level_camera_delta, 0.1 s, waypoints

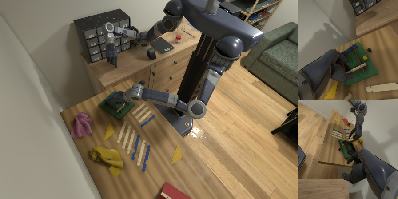R -181 771 836, 4 99 -15, 23 -16 -96, 21, tips 15 22 124, 15 72 126, 6 43 74, -10 40 66, -21 39 60. L -102 823 540, 0 100 0, 86 0 -51, 14, tips 15 -26 125, 15 -67 126, 7 -43 74, -10 -40 66, -21 -39 59. Base. Camera 904, 7 82 57, 100 -8 0

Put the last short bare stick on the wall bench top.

R500500500500499500499t500500500i500500500m500500500r500500500l500500500 L500504500500500500496t500495500i500506500m500500500r500500500l500500499 B500500500
